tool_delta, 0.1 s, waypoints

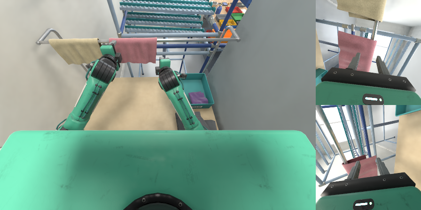R 21 425 494, -13 35 93, 1 93 -36, 51. L -219 348 516, -2 18 98, 0 -98 18, 50. Base. Head 0 62. Camera 831, 0 88 47, 100 0 0

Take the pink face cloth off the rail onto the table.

R451436504513497499500 L500503507494500500500 B500500500 E496499
